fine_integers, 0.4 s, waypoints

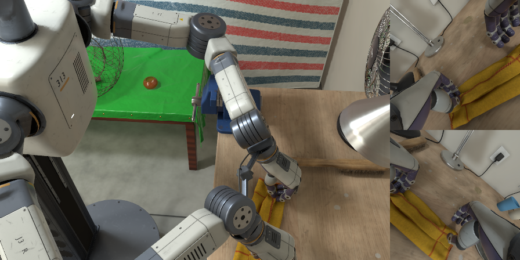R 591 -249 453, -8 1 -100, 99 -7 -8, 31, tips 15 24 124, 21 70 125, 4 70 125, -12 71 121, -28 72 109. L 614 -74 427, -9 2 -100, -97 22 9, 0, tips 15 -42 123, 21 -55 125, 4 -54 125, -12 -51 122, -28 -52 109. Base. Camera 508 -594 1252, -12 65 -75, 99 13 -4
59128,-24862,45313,-22532,-20979,879,3067,1495,2414,12416,2098,6984,12549,401,6978,12550,-1248,7065,12142,-2796,7174,10909,61410,-7383,42687,19277,-24065,-1076,0,1503,-4240,12268,2125,-5533,12545,378,-5422,12483,-1224,-5073,12182,-2809,-5245,10937,0,0,0

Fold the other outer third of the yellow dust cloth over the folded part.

59118,-24767,45293,-22532,-20979,881,3089,1513,2381,12489,2094,7012,12547,405,6948,12561,-1246,7072,12139,-2791,7193,10909,61321,-7400,41730,19269,-24069,-1075,0,1482,-4012,12421,2125,-5333,12445,382,-5409,12498,-1224,-4973,12182,-2708,-5128,10936,6,1,0
